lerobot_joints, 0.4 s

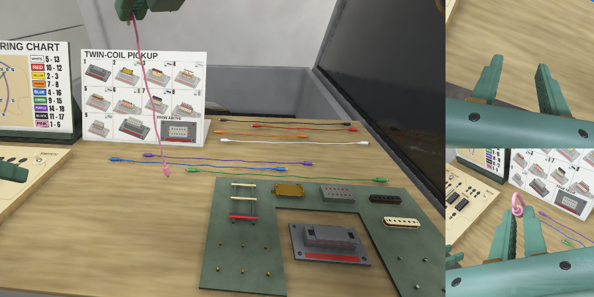R joints 147 38 -90 114 -129 94 -137, 521 -106 402, 85 15 -50, 18 -98 0, 10. L joints 123 43 -90 117 109 -87 77, 533 117 209, 52 -24 -82, -43 -90 0, 38. Torso joints 250. Base. Head -30 36. Camera 180 -43 420, 70 -40 -59, -50 -87 0
{"right_j1.pos": 147.2, "right_j2.pos": 38.1, "right_j3.pos": -89.8, "right_j4.pos": 114.3, "right_j5.pos": -129.4, "right_j6.pos": 93.6, "right_j7.pos": -136.9, "right_grip.pos": 9, "left_j1.pos": 122.8, "left_j2.pos": 43.5, "left_j3.pos": -89.7, "left_j4.pos": 116.8, "left_j5.pos": 109.0, "left_j6.pos": -87.5, "left_j7.pos": 77.3, "left_grip.pos": 35, "t1.pos": 250.3, "forward.pos": 0.0, "left.pos": 0.0, "turn_left.pos": 0.0, "pan.pos": -30.0, "tilt.pos": 36.0}

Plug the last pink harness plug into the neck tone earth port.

{"right_j1.pos": 147.2, "right_j2.pos": 38.1, "right_j3.pos": -89.8, "right_j4.pos": 114.4, "right_j5.pos": -129.4, "right_j6.pos": 93.6, "right_j7.pos": -136.8, "right_grip.pos": 0, "left_j1.pos": 120.6, "left_j2.pos": 32.7, "left_j3.pos": -91.9, "left_j4.pos": 116.9, "left_j5.pos": 102.4, "left_j6.pos": -85.8, "left_j7.pos": 86.8, "left_grip.pos": 35, "t1.pos": 250.3, "forward.pos": 0.0, "left.pos": 0.0, "turn_left.pos": 0.0, "pan.pos": -30.0, "tilt.pos": 36.0}
